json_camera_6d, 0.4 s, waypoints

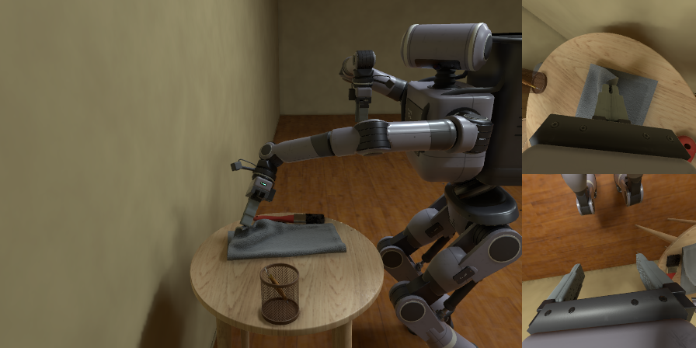R 346 -179 1440, 3 94 35, -11 35 -93, 94. L -41 133 1162, -36 91 -23, -20 17 97, 4. Camera 1312, -3 -94 -35
{"right": {"position": [0.346, -0.179, 1.440], "rotation": [0.994, 0.005, -0.112, -0.106, 0.349, -0.931], "gripper": 0.094}, "left": {"position": [-0.041, 0.133, 1.162], "rotation": [-0.913, -0.391, -0.121, -0.200, 0.167, 0.965], "gripper": 0.004}}

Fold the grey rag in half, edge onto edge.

{"right": {"position": [0.345, -0.179, 1.440], "rotation": [0.994, 0.004, -0.112, -0.106, 0.349, -0.931], "gripper": 0.094}, "left": {"position": [-0.059, 0.140, 1.203], "rotation": [-0.892, -0.438, 0.110, -0.026, 0.292, 0.956], "gripper": 0.000}}
